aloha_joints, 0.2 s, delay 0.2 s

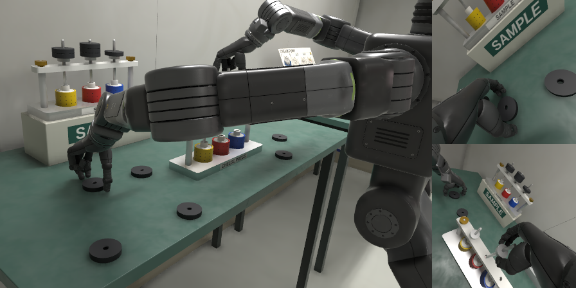R joints 102 24 -85 107 68 -77 63, 465 18 1083, 1 0 -100, 92 40 1, 24, tips 15 26 124, 24 65 125, 6 66 125, -10 43 56, -22 42 51. L joints 83 63 -100 86 66 -40 35, 559 393 869, 0 0 -100, -100 2 0, 75, tips 15 -2 124, 24 -92 125, 6 -92 125, -10 -40 66, -21 -39 60. Torso joints 306. Base. Camera -119 847 1272, 55 -76 -35, -79 -61 9
[1.451, 1.100, -1.738, 1.502, 1.146, -0.697, 0.613, 0.78, 0.015, -0.002, 0.124, 0.024, -0.092, 0.125, 0.006, -0.092, 0.125, -0.010, -0.040, 0.066, -0.021, -0.039, 0.060, 1.787, 0.415, -1.490, 1.871, 1.195, -1.352, 1.101, 0.25, 0.015, 0.026, 0.124, 0.024, 0.065, 0.125, 0.006, 0.066, 0.125, -0.010, 0.043, 0.056, -0.022, 0.042, 0.051, 0.306, 0.000, 0.000, 0.000]

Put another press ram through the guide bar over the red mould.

[1.452, 1.100, -1.738, 1.503, 1.146, -0.697, 0.613, 0.78, 0.015, -0.002, 0.124, 0.023, -0.092, 0.125, 0.006, -0.091, 0.125, -0.010, -0.040, 0.066, -0.021, -0.039, 0.059, 1.771, 0.414, -1.500, 1.873, 1.165, -1.338, 1.110, 0.10, 0.016, 0.042, 0.120, 0.022, 0.055, 0.122, 0.006, 0.059, 0.123, -0.011, 0.042, 0.056, -0.021, 0.042, 0.051, 0.306, 0.000, 0.000, 0.000]
